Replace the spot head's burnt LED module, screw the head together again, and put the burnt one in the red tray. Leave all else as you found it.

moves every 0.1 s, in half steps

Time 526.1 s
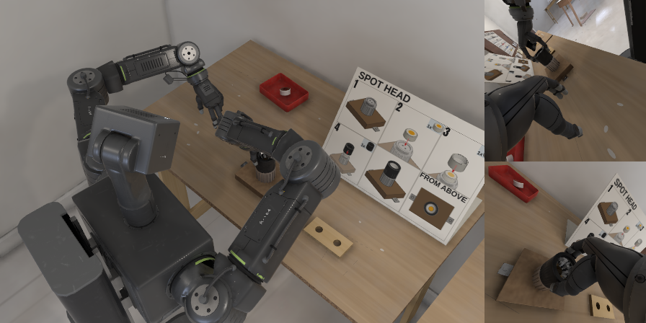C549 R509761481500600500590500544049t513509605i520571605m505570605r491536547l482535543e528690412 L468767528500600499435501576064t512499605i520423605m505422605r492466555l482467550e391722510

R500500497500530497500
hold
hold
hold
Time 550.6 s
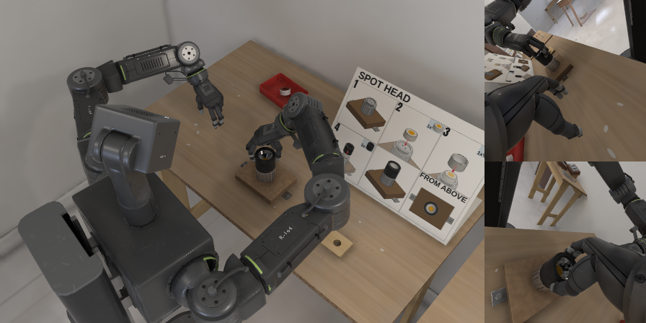C549 R509761482500600500401500512048t513509604i521570605m505569605r492534549l482534544e540714409 L468767528500600499435501576064t512499605i520423605m505422605r492466555l482467550e391721510

R500498494500520500500
R500498497500526500500
R500498497500528500500
R502498496500530500500
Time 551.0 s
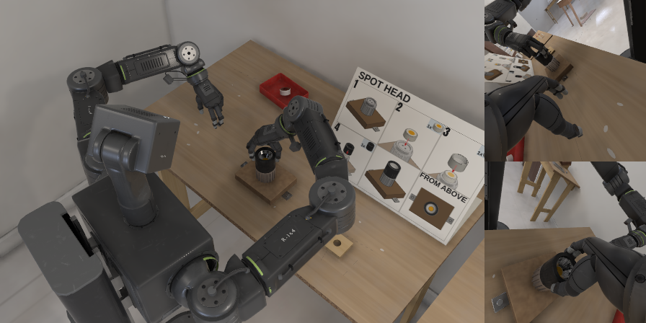C549 R509761482500600500403500525048t511509604i521570605m506569605r492535548l482535544e542714406 L468767528500600499435501576064t512499605i520423605m505422605r492466555l482467550e391721510

R500498494500530500500t505534491r499501499l500501499e514486482
R500498494500530500500
R499498496500528500500
R500498494500528500500
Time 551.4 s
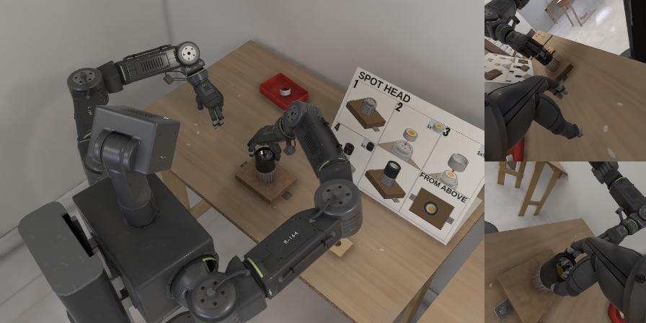C549 R509761482500600500408500539048t512509604i521570605m506569605r491535547l482535543e545711402 L467767528500600499435501576064t512499605i520423605m505422605r492466555l482467550e391722510

R500498494501530499500
R500498494501530499500
R500498494500530500500
R500498494500530500500
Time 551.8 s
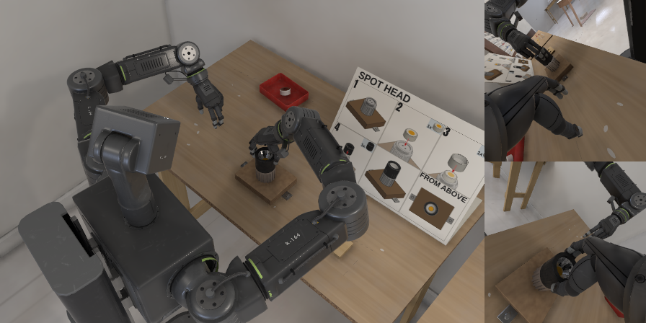C549 R509761482500600500416500554048t512509604i520570605m505569605r491536547l482536543e547709399 L467767528500600499435501576064t512499605i520423605m505422605r492466555l482467550e391722510

R500498494500530500500t506534491r500501500e503476489
R500498494500530500500
R500498494500528500500
R499498493500528500500
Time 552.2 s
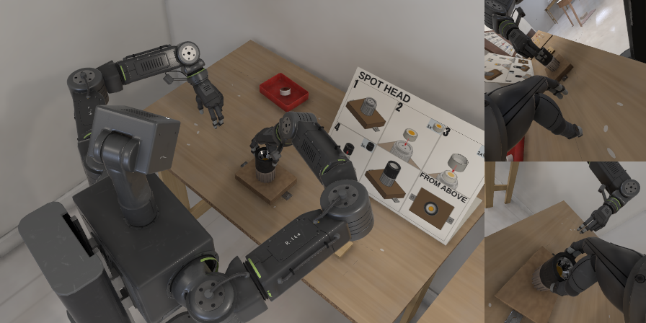C549 R509761482500600500428500569048t513509604i520570605m505569605r491536547l482536543e547705397 L467767528500600499435501576064t512499605i520423605m505422605r492466555l482467550e391722510

R499498493500528500500
R499498493500530500500
R499498493500530500500e490460498
R497498494500530500500
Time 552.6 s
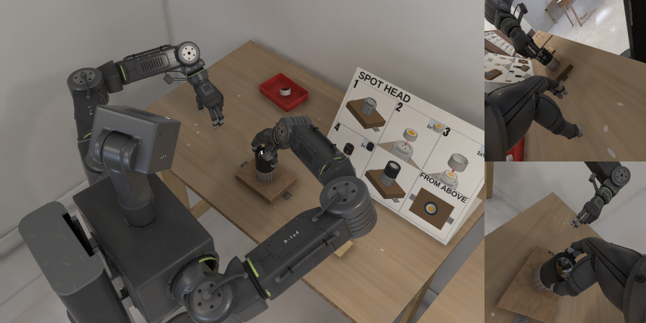C549 R509761482500600500440500580048t512509604i520570605m505569605r491536547l482536543e547700395 L468767528500600499435501576064t512499605i520423605m505422605r492466555l482467550e391721510

R497498494500530500500
R497498494500530500500
R497498494500530500500
R497498494500528500500
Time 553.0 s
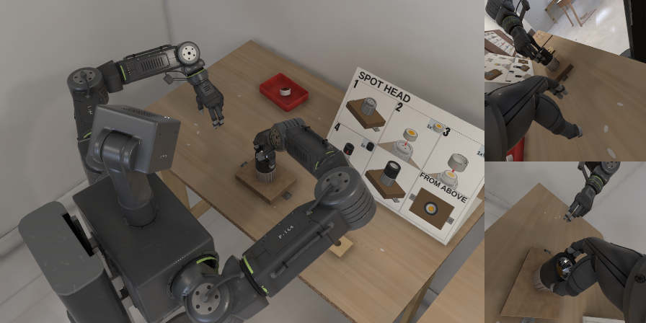C549 R509761482500600500453500588048t512509604i520570605m505569605r491536547l482536543e544692395 L468767528500600499435501576064t512499605i520423605m505422605r492466555l482467550e391721510

R497498494499528499500e476462506
R497498494499530499500e478468506
R497498494499530499500e481474506
R497498494500530500500e484480506
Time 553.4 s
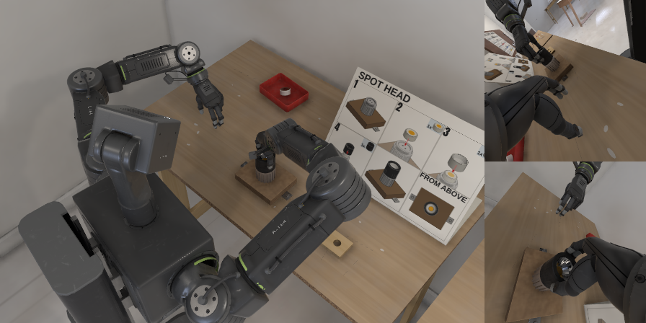C549 R509761482500600500471500596048t512509604i520570605m505569605r491536547l482536543e541686396 L468767528500600499435501576064t512499605i520423605m505422605r492466555l482467550e391721510

R497498494500530500500e486484505
R497498494500530500500e490490506
R497498494501530499500e494496505
R497498494501530499500e500504506
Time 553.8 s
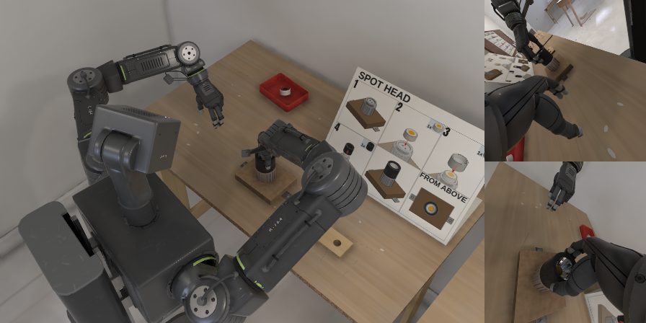C549 R509761482500600500488500599048t513509604i520570605m505569605r491536547l482536543e539683396 L468767528500600499435501576064t512499605i520423605m505422605r492466555l482467550e391721510

R497498494500528500500e504514504
R497498494500530500500t506534491m499481495e508520506
R497498494499530499500e509524508
R496498496499530499500
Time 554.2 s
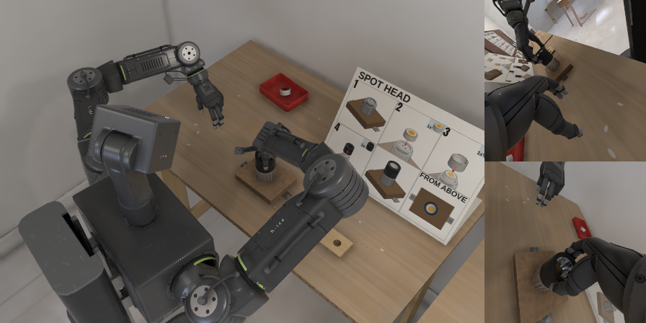C549 R509761482500600500505500600048t514509604i520570605m504569605r491536547l482536543e540686397 L468767528500600499435501576064t512499605i520423605m505422605r492466555l482467550e391721510

R496498496500530500500
R496498496500530500500
R496500496500530500500t503533491m501482495
R496500496500528500500
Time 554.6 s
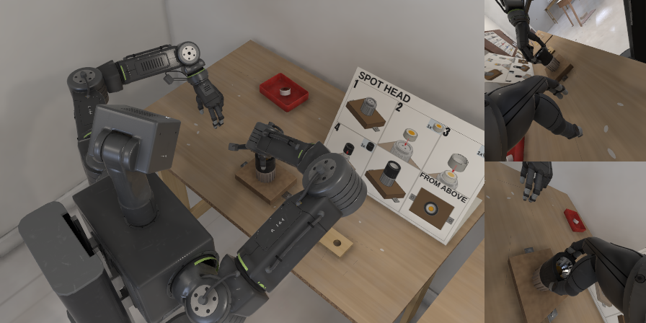C549 R509761482500600500522500598048t515509604i520570605m504568605r491536547l482536543e539686398 L468767528500600499435501576064t512499605i520423605m505422605r492466555l482467550e391721510

R496498496500528500500
R496498496500530500500
R496498496499530499500t502533491
R496500496499530499500
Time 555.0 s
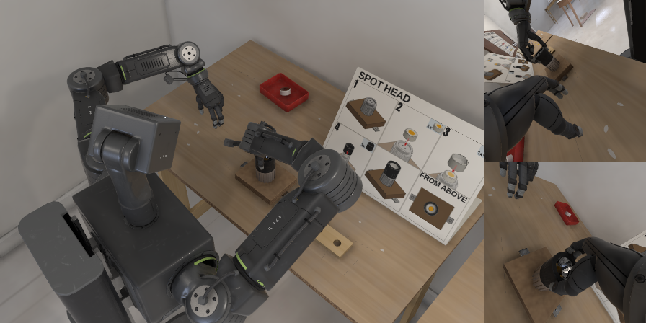C549 R509761482500600500538500593048t514509604i521570605m504569605r491536547l482536543e537685400 L468767528500600499435501576064t512499605i520423605m505422605r492466555l482467550e391721510

R496500496499530499500
R499498496500530500500
R499498496500530500500
R499500496500530500500
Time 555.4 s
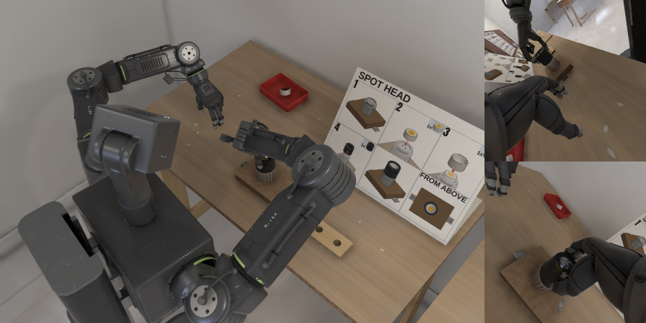C549 R509761482500600500551500586048t513509604i521570605m504569605r491536547l482536543e534685403 L468767528500600499435501576064t512499605i520423605m505422605r492466555l482467550e391721510

R499500496500530500500
R497500497499530499500e492516518
R497500497499530499500e498528518
R497500497500530500500e505538517
